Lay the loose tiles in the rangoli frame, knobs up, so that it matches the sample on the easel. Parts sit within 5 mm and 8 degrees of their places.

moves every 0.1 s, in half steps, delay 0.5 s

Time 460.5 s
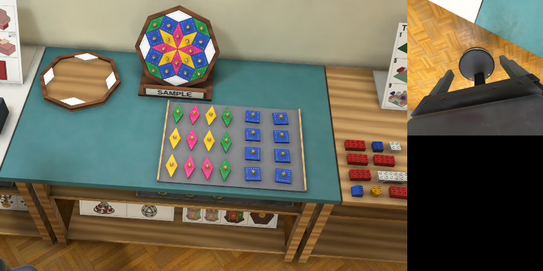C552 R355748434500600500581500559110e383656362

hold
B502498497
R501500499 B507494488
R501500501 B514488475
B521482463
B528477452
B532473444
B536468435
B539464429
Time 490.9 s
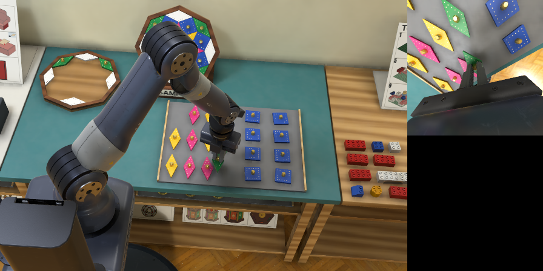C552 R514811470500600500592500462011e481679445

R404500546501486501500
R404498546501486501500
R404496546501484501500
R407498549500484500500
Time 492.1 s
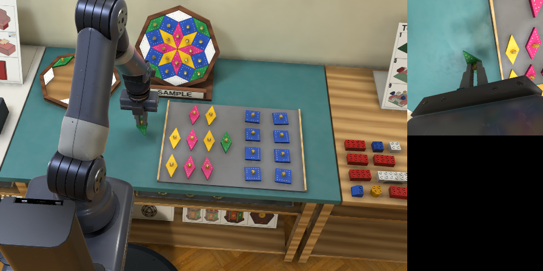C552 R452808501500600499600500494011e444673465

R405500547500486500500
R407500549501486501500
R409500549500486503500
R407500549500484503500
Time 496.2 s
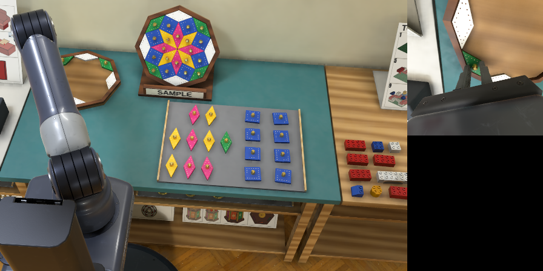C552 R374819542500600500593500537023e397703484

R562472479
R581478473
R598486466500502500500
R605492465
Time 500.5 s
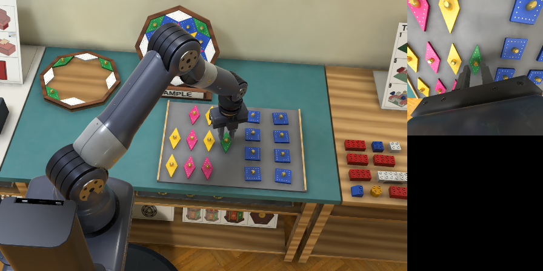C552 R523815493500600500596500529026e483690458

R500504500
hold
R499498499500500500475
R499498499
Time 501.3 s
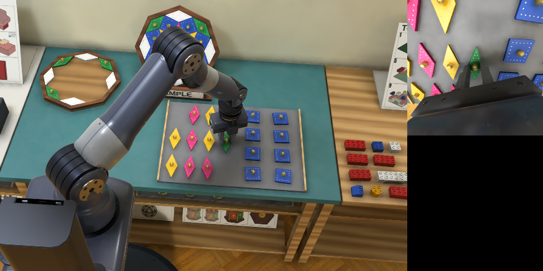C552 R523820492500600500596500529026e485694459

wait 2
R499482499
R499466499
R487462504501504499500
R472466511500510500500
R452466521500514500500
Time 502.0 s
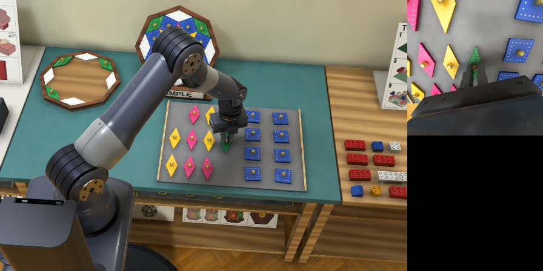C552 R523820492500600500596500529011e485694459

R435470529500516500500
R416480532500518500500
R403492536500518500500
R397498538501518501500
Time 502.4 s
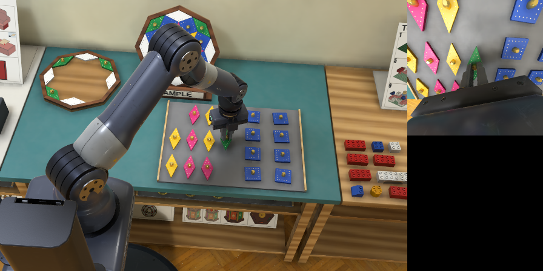C552 R522815493500600500596500528011e483690458

R399500540501518501500
R400500541500518500500
R398498542500518500500
R399498540500518503500
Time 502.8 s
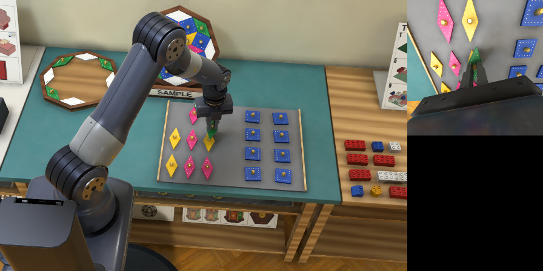C552 R508809499500600500599500516011e474684460

R402500537500518503500
R402498537501518501500
R401496540501518501500
R401496543500518500500
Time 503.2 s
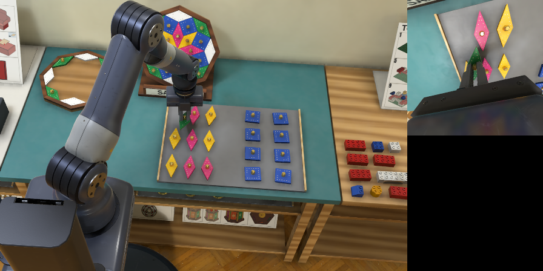C552 R486809508501600500600499502011e461681466

R406498541500518500500
R404498543501518501500
R405498544501518501500
R403500544501520501500
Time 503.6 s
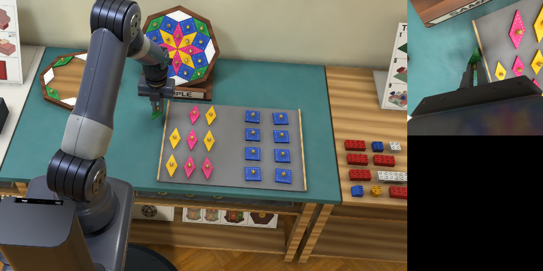C552 R464809516500600500599500488011e449680471

R403500541501518501500
R414502539501518501500
R427506536500518500500
R446514527500514500500
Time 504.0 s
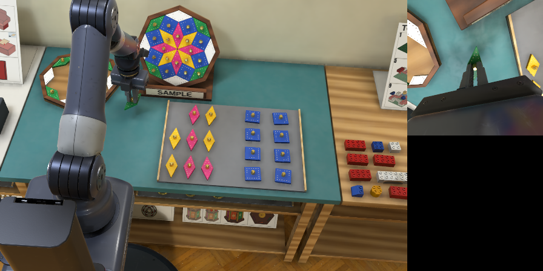C552 R443809526500600500597499474011e436682476

R462520518501510501500
R481524509501506501500
R491524502
R497514500
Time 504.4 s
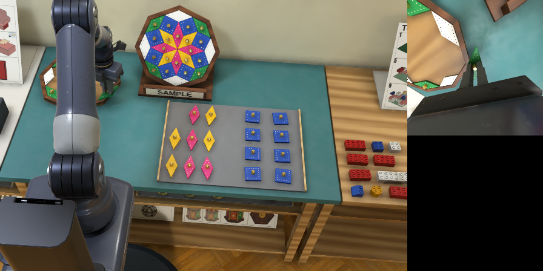C552 R422809535500600500592500461011e424686480

hold
R501498499
hold
hold
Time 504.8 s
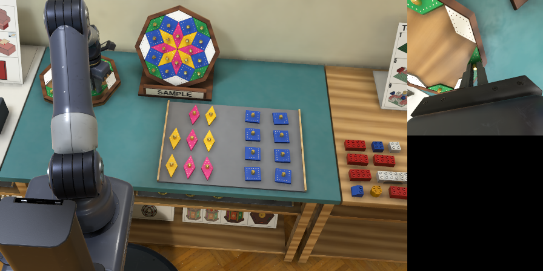C552 R413813540500600500589500454011e419692483

hold
R503498497
R504498496
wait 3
R500504497499500501500
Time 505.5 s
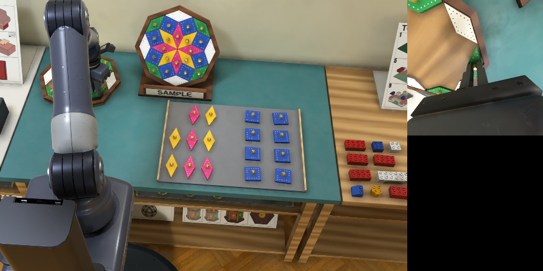C552 R412815540500600500588500453011e419693484

R500510497
R501512499
R501512499
R502512496
R502510496
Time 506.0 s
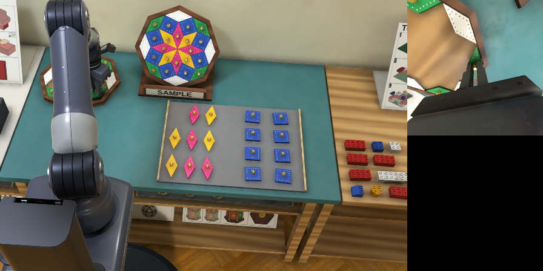C552 R413815540500600500588500453011e419693484

R503504497
hold
hold
R500498497500500500515
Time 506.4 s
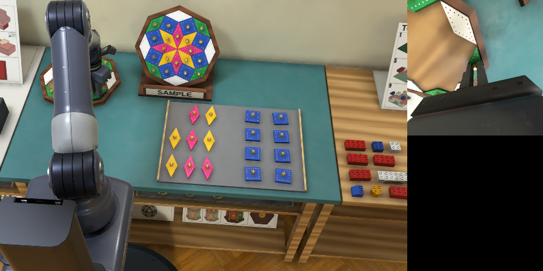C552 R413818540500600499588500453011e419695485

R500498497500500500511
hold
hold
R501496499
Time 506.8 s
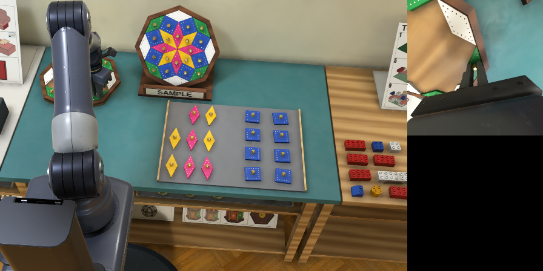C552 R413820539499600499588500453011e419696486

R501484499
R504470496
R513464491
R528468483501502499504
R548470473503504500500
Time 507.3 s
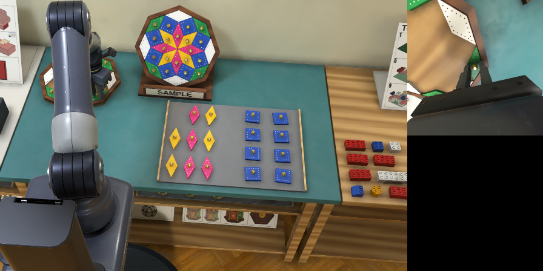C552 R413820539499600499588500453022e419696486

R567472461503504500500
R588478454503504497500
R598486450504504496500
R603494453503504497500
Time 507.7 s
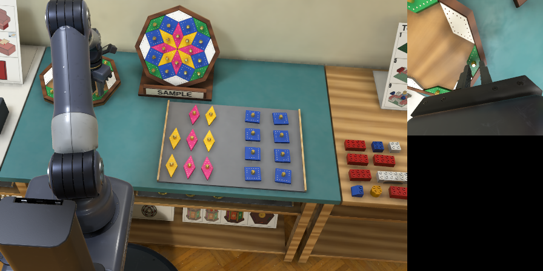C552 R414815539499600499588500453022e420692484

R609496459503504497500
R611498468503504497500
R611500474502504496500
R612502481502504496500
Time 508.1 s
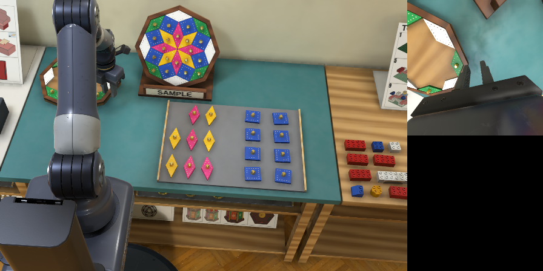C552 R428809531500600502587500451026e428684478

R613500488504504496500
R614498492504504496500
R612498494503504497500
R612500494503504497500
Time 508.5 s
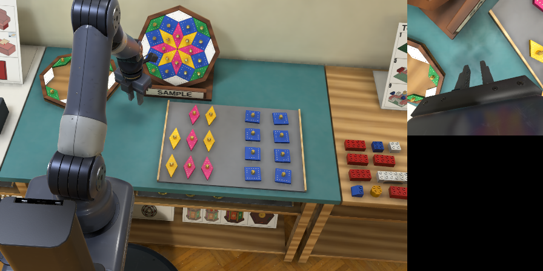C552 R451808523502600504585501448026e441680473

R610500491503504497500
R611500492504504496500
R611498495504504496500
R609498496503504497500
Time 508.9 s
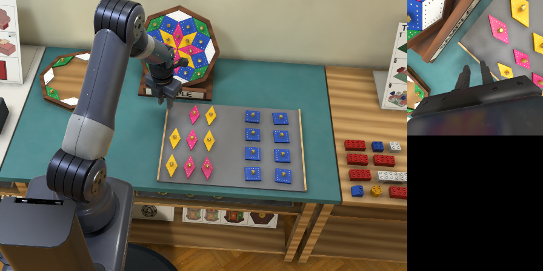C552 R473809520504600506584500446026e454682470

R609498499502504496500
R612498499503504495500
R609500499504504496500
R606500499504506496500
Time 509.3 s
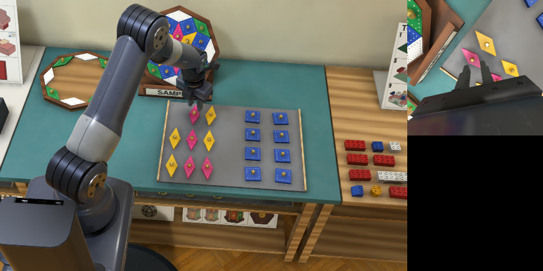C552 R501809519506599509582500443026e467686468

R608500500
R612500502503504497500
R612502502504504496500
R602508503504504496500
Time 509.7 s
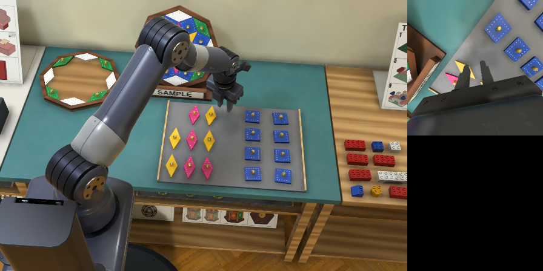C552 R522809519508599510581500441026e479693466

R588516502504504496500
R562522501504504496500
R538520498
R517510498
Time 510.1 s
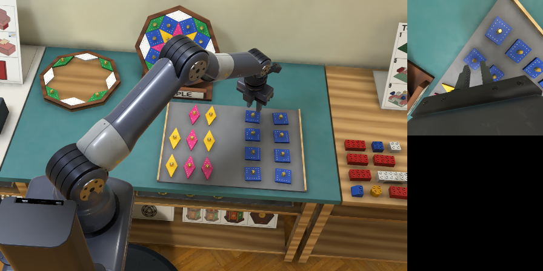C552 R550809519510599513579500438026e490706464

R506502497
hold
hold
hold
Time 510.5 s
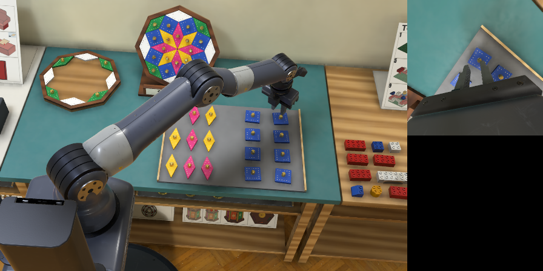C552 R568813520512598515577500436026e498724463

hold
R497498500
R496496501
hold
hold
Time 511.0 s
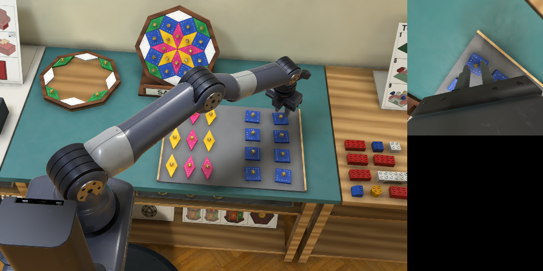C552 R571814519513598516577500436026e500728462

hold
R499512496
R497524494
R497526494
R499520499
R499512499
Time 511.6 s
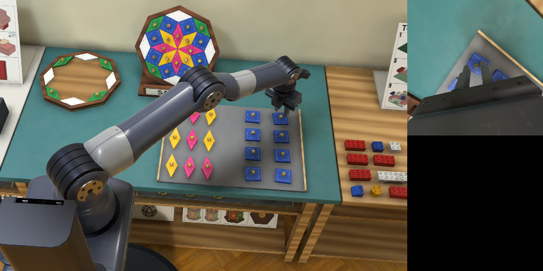C552 R571814520513598516577500436026e499727463

hold
hold
R499496499500500500474
hold
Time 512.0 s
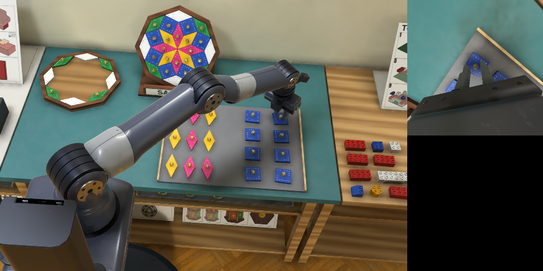C552 R570817519513598516577500436026e500729463

hold
hold
hold
hold
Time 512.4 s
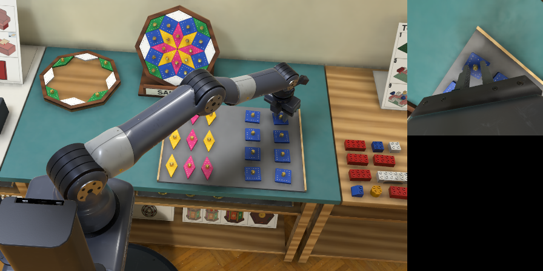C552 R571820519513598516577500436026e500730463

R497482500
R494466500
R485462498500498500500
R470466497500494500500
R446468500500488500500
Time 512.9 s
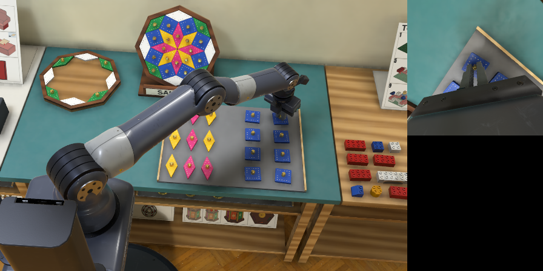C552 R571820519513598516577500436011e500730463

R425472500500486500500
R408478499500484500500
R398488497500484500500
R390494497500484500500
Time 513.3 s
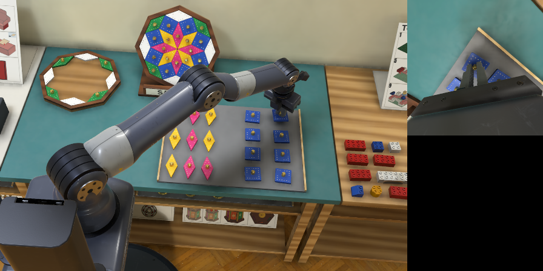C552 R569815519513598516577500436011e499725463

R387494496499484501500
R388496498500484503500
R388498501501484501500
R387498499500484500500
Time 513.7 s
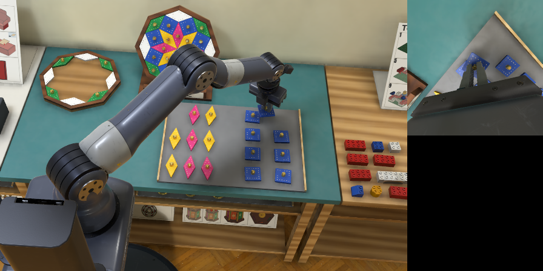C552 R554809519512598517583500444011e492708463

R387496499499484501500
R390498499499484501500
R387500499500484500500
R388498501501484501500
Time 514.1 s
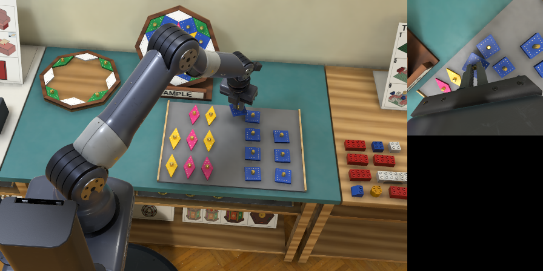C552 R530808519510598518589500455011e481694463

R392498502501484501500
R389498505500484500500
R389498508499484501500
R388498509499484501500
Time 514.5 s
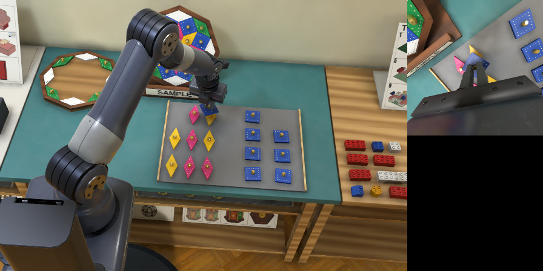C552 R509808519508598519593500464011e470685465

R390500509501484501500
R390502512501484501500
R394500517501484501500
R396498528500484500500
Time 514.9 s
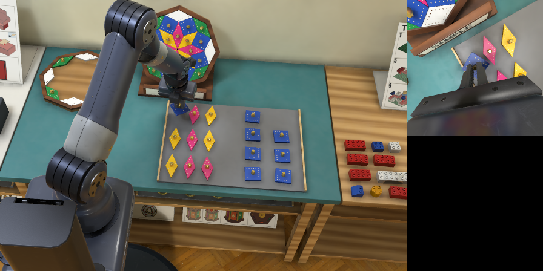C552 R482808519505598520597499477011e458680467

R399500537500484500500
R402500550500484503500
R409500557500484503500
R415500567500484500500
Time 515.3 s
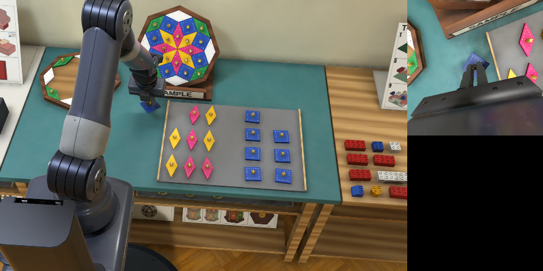C552 R457808522503598521599500489011e445677469

R421498573500484500500
R425500578501484501500
R430502581501484501500
R430500584501484501500
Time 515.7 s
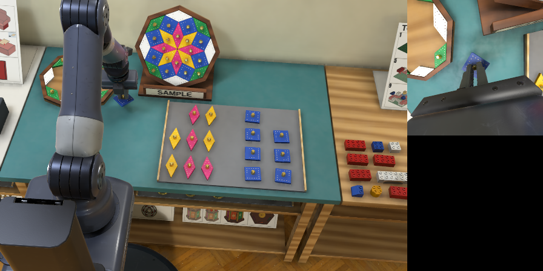C552 R435808530500598521600500501011e432679473

R430496584501484501500
R431496585501484501500
R434500583501484501500
R439504573503484500500
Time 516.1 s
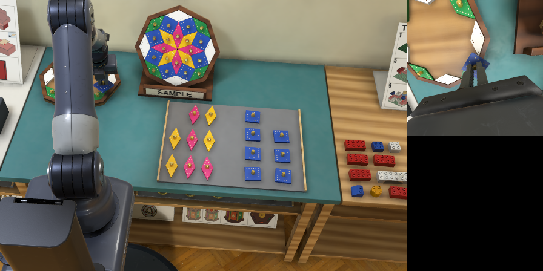C552 R419809544498598520599500512011e422686480

R445506562503486500500
R461510546501488501500
R473516530500490500500
R485520516
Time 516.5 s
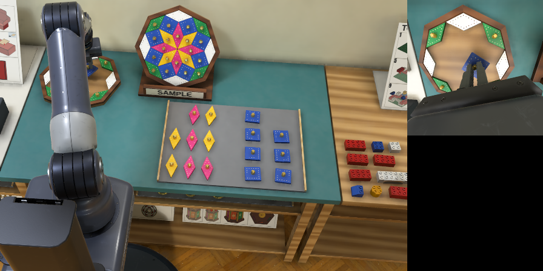C552 R401809565495598519597500525011e415699487

R494522505
R500512500
R501504499
hold
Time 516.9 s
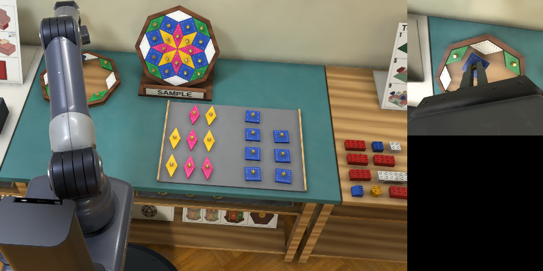C552 R389811579493598519593500536011e410715493

R501498499
hold
R503502497
R504508496
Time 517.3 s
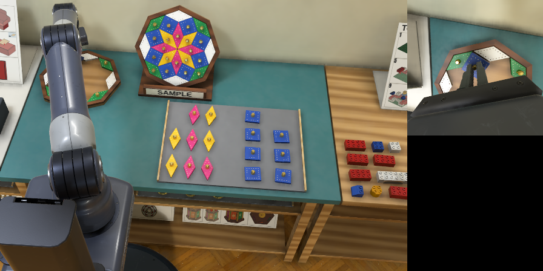C552 R387815581492598519593500538011e408721495

R503510497
R501510499
R500510500
R500512500
hold
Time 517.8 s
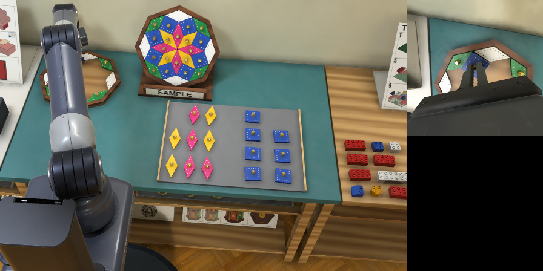C552 R387816581492598519593500538011e408722495

R500500500
hold
hold
R501498499
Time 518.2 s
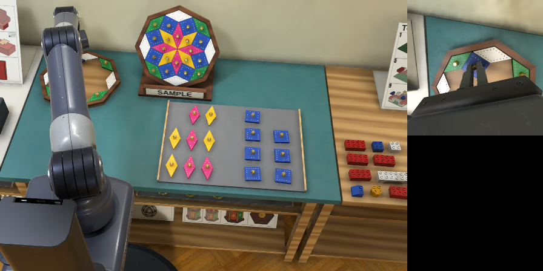C552 R387819581492598519593500538011e408723496

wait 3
R501498499500500500515
R501498499500500500512
hold
hold
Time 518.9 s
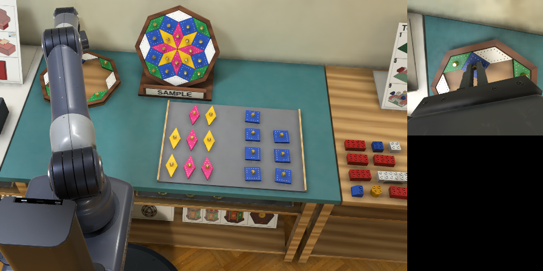C552 R387819581492598519593500538011e408724496

R501492499
R500478497501500501500
R505468493
R511468482500502500500
R523468469500506500504
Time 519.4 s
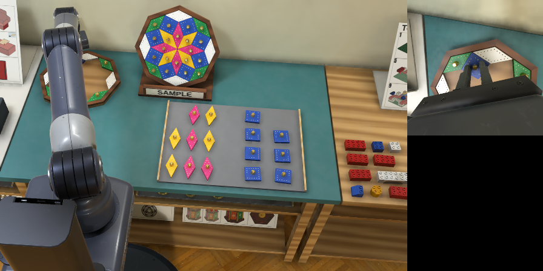C552 R387819581492598518593500538023e408725496

R540468448500508500500
R555472432497510500500
R564482416497510500500
R567492410497510500500
